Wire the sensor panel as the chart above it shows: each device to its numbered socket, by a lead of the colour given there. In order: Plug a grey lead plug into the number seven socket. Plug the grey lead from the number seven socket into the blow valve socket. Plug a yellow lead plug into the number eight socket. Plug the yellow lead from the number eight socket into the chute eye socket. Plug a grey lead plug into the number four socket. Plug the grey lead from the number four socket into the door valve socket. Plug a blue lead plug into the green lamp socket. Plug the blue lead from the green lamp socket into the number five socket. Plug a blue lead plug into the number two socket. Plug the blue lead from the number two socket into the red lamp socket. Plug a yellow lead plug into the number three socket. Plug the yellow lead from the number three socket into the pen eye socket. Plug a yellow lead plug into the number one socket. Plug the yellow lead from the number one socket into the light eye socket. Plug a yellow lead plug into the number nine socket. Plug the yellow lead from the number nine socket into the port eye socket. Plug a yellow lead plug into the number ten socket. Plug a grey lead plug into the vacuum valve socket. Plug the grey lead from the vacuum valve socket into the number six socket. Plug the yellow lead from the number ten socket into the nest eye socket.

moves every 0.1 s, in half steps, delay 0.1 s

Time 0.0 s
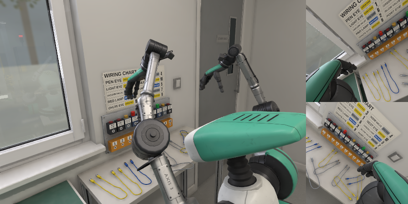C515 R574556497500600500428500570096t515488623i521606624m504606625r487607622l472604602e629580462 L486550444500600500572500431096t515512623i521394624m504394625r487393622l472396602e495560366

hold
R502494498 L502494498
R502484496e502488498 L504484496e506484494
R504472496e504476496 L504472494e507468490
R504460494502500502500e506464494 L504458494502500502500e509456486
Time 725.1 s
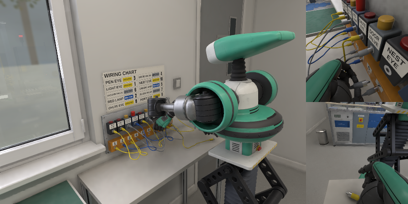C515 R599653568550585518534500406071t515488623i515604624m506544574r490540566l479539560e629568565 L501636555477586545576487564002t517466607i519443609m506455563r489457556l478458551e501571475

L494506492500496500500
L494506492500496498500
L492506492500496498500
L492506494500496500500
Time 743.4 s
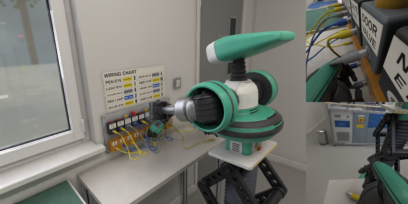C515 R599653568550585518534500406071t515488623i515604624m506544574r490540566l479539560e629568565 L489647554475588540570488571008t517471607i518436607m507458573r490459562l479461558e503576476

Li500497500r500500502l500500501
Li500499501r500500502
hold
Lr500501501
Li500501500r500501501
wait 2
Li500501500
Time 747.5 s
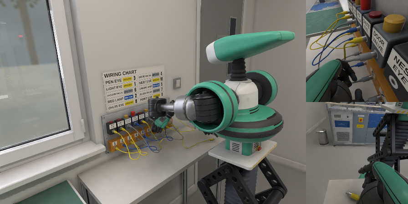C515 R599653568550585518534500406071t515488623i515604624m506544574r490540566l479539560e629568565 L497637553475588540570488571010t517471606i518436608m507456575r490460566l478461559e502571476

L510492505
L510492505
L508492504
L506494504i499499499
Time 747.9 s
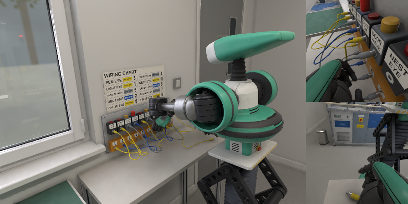C515 R599653568550585518534500406071t515488623i515604624m506544574r490540566l479539560e629568565 L499635554475588540570488571010t517471606i518436608m507456575r490460566l478461559e503571477

L506494504i500499500
L506496502
L504498502i500501500
Li500501500
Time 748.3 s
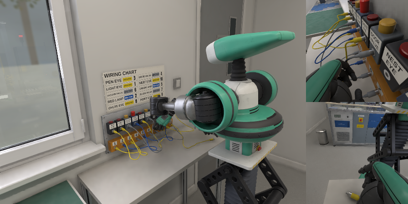C515 R599653568550585518534500406071t515488623i515604624m506544574r490540566l479539560e629568565 L501634555475588540570488571010t517471606i518435608m507456575r490460566l478461559e504570478

L502498500
hold
hold
hold
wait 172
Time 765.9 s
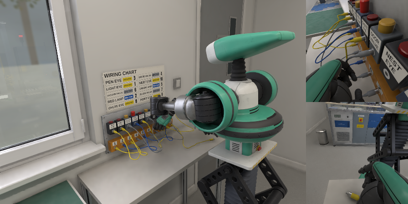C515 R599653568550585518534500406071t515488623i515604624m506544574r490540566l479539560e629568565 L501634555475588540570488571010t517471606i518436608m507456575r490460566l478461559e504570478

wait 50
Rt500506501i500498500 L500494500t500502500i500498500
R500500500t500511501i500493501 L500486500t500503500i500497500
Rt500514501i500488501 L502478498
R500502500t500513496 L502472498
Rt500512490 L502466498i500499500
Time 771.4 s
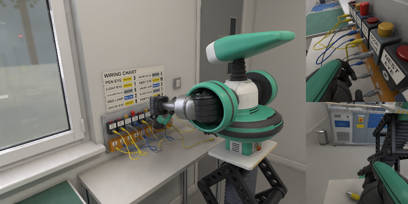C515 R599653568550585518534500406056t515498624i515595627m506544574r490540566l479539560e629568565 L501632555475588540570488571013t517473606i518433608m507456575r490460566l478461559e503569478

R500502498t501513483i500494490 L504460498
R500502498i500490485 L506454494
R500504498t501510491i501489483 L506452492
R500504500t500510497i501490490 L508456492
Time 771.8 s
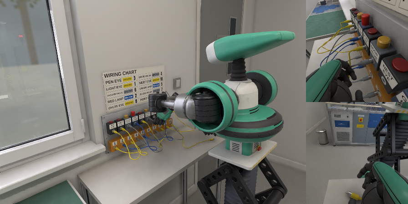C515 R599654568550585518534500406034t517515610i515583618m506544574r490540566l479539560e628568565 L502623555475588540570488571014t517474606i517432608m507456575r490460566l478461559e502565478

Rt501511499i501490496 L508458492e496464500
R500502500t500503500i501490499 L507460486500500502500e492454498
Rt501503500i501495500 L507462480502500502500e488452491
R502504498i500498500 L506466470502500502500e485454485
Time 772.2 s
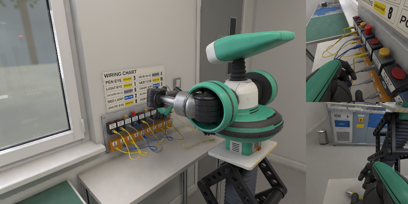C515 R599654568550585518534500406016t517526607i517570608m506544574r490540566l479539560e628569565 L504614553474588541570488570014t517474606i518432608m507456575r490460566l478461559e500558477

R500502500t499497499i500498499l500500499 L502464462502500504500e481450477
R500504498t499498500i500497500l501500500 L501472452e480448473
R500504500t500501500i500499500 L501474448502500502500e478450469
Rt500503499i500497499m500500499r500500499l500500499 L499478446502502502500e480450465
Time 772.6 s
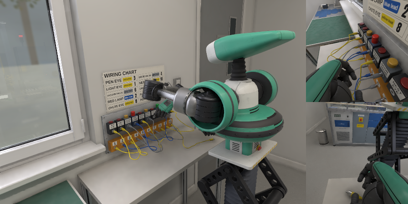C515 R599655568550585518534500406016t517524606i517567607m506544574r490540566l479539559e628569565 L504607545472586542570488570014t517474606i518432608m507456575r490460566l478461559e496547472

R500502500t500501500i500499500m500500501r500499500l499500500 L495478446502502504500e486442465
R500504500t500501500i500498500m500500501r499500500l499500500 L493482446e490446465
Rt501504499i501495499m500500499r500500499l500500499 L491490447500498502500e492456467
R500500502t500501500i500499500m500501500r500500501l501500500 L491494453e494462472
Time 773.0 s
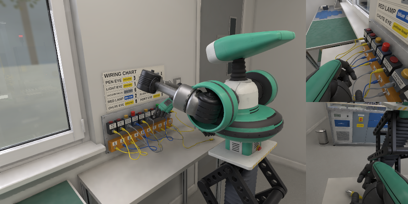C515 R599656568550585518534500406013t517526606i517566608m506543574r490540566l478539559e627570565 L504603533471585544571489569014t517474606i518432608m507456575r490460566l478461559e493536465

R498500502t501501500i500501500m500500501r500500501 L488498457498496502500e493474476
R500504498t500499501m500500501r500500501 L489502455496496502500
R500506498 L488500457496496502500
L486498459498494502500
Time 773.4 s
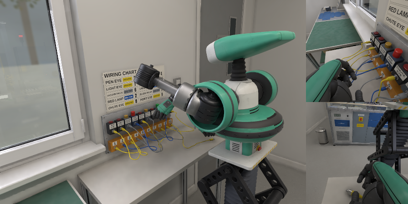C515 R599657568550585518534500406011t518528606i518565608m506543575r490540566l479539559e627570565 L501602523469585543570490571014t517474606i518432608m507456575r490460566l478461559e491530458

R500502500 L486500457498494502500
R500504500 L489500455498496502500
R500504500 L489500455498496502500
R500504500 L486502457498494500500
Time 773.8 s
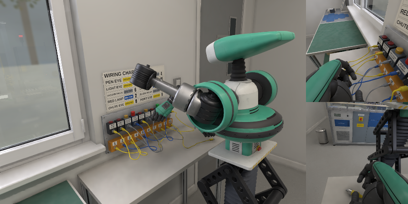C515 R599658568550585518534500406012t517528607i518565608m506543574r490540566l479539559e627570565 L498602514466585541568492573014t517474606i518432608m507456575r490460566l478461559e487529452

L485502455498494500500
R500502498 L485502453498496502500
R500502498 L485502453498496502500
R500504498 L483502451496494502500
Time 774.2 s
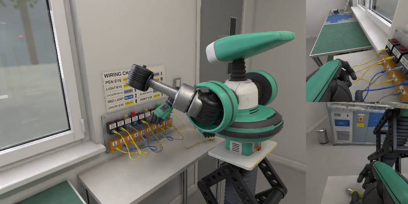C515 R599658568550585518534500406012t517528607i518565608m506543574r490540566l479539559e627571564 L495602504464585539565493575014t517474606i518432608m507456575r490460566l478461559e484529445

L481502453
R500504500 L481502455498496502500
R500504500 L481502453498494502500
R500504500 L481504453498494502500
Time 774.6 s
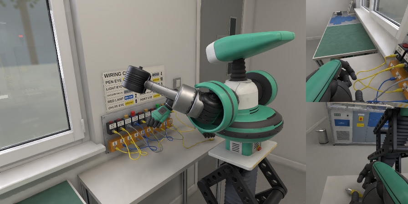C515 R599659568550585518534500406012t517528607i518565608m506543574r490540566l479539559e626571564 L491603494462585536563495577014t517474606i518432608m507456575r490460566l478461559e481530436

R500502500 L477504453498494502500e492500456
R500504500 L473502454498496502500
R500504500 L473502454498496502500
R500504500 L475502452498494502500
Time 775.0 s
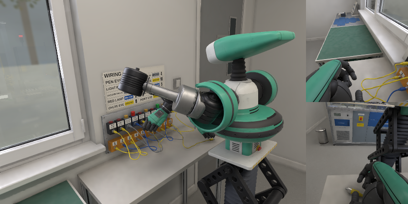C515 R598660568550585518534500406012t517528607i518565608m506543574r490540566l479539559e626572564 L486604484460585534560497580014t517474606i518432608m507456575r490460566l478461559e479531426

R500504500 L475504454498494502500
L476504459498496502500
R500502500 L478506463498496502500e497526452
R500502500 L480504469
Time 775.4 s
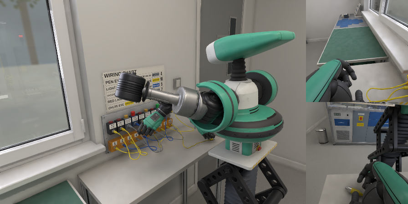C515 R598661568550585518534500406012t517528607i518565608m506543574r490540566l479539559e625572564 L480605474458585532558498582014t517474606i518432608m507456575r490460566l478461559e478534414

R500502500 L483504475
R500502500 L487502483498498502500
L491502489
L494502494
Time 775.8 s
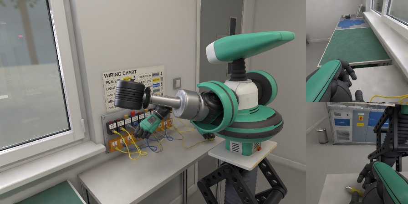C515 R598662568550585518534500406012t517528607i518565608m506543574r490540566l479539559e625573564 L477606468457585530556499583014t517474606i518432608m507456575r490460566l478461559e478538406

L498500498500498500500
hold
hold
hold
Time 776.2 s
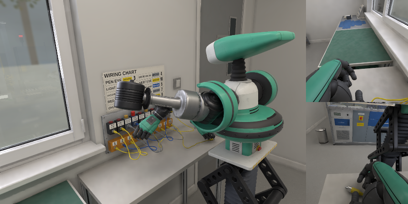C515 R598662568550585518534500406012t517528607i518565608m506543574r490540566l479539559e625573564 L476606468456585529555500583014t517474606i518432608m507456575r490460566l478461559e478539405

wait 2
R502502500
R502504500502500500500
R504506500
R504506498500498500500
R504508500
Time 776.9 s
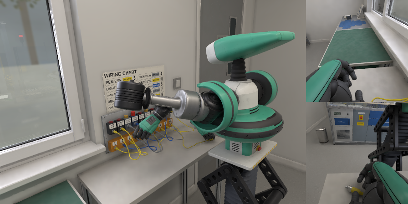C515 R599663568550585519534501406012t517528607i518565608m506543574r490540566l479539559e625573564 L476606468456585529555500583014t517474606i518432608m507456575r490460566l478461559e478539405

R502510500
R502510500500498500500
R502510500
R500510500
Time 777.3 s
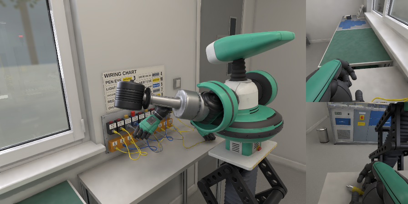C515 R600665568550585519535500406012t517528607i518565608m506543574r490540566l479539559e625574564 L476606468456585529555500583014t517474606i518432608m507456575r490460566l478461559e478539405

R500512500
R500512500
R502510500
R500510500
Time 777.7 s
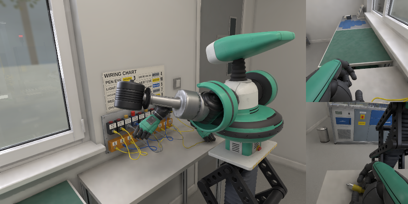C515 R600667568550585519536500407012t517528607i518565608m506543574r490540566l479539559e624576563 L476606468456585529555500583014t517474606i518432608m507456575r490460566l478461559e478539405

R500510500
R500508500
R500506500
R500498500
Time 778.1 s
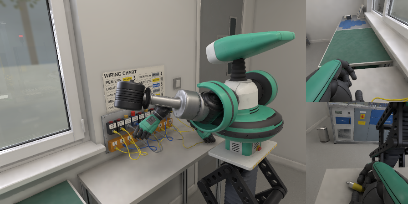C515 R600669568550585519535501407012t518528606i518565607m506544574r490540566l479539559e623577563 L476606467456585529555500583014t517474606i518432608m507456575r490460566l478461559e478539405

Rt499500500
R502500500
hold
hold
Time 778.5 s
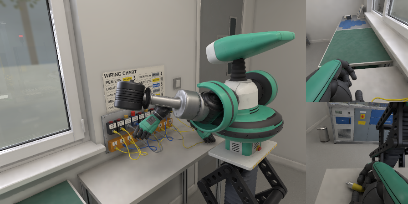C515 R600669568550585519536501407012t517528606i518565607m506544574r490540566l479539559e623577563 L476606468456585529555500583014t517474606i518432608m507456575r490460566l478461559e478539405

hold
hold
hold
Rt500503500i500498500
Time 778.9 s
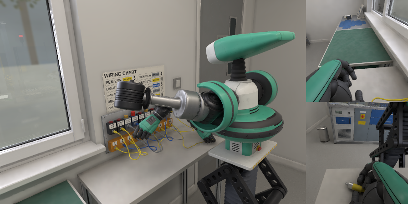C515 R600669568550585519536501407012t517528606i518565607m506544574r490540566l479539559e623577563 L476606467456585529555500583014t517474606i518432608m507456575r490460566l478461559e478539405

Rt500505500i500495500
hold
Ri500495500
Rt500502500i501495500
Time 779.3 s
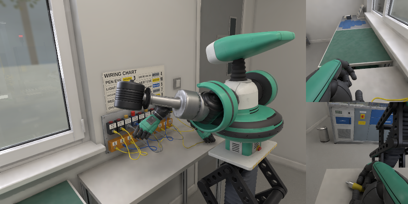C515 R600669568550585519536501407005t517532606i518561608m506543574r490540566l479539559e623577563 L476606468456585529555500583014t517474606i518432608m507456575r490460566l478461559e478539405

Rt500497500i501495500
Rt500498500i500499500
Rt500502498i500497498m500500499r500500499
Rt501507498i501495497m500500497r500500497l500500498
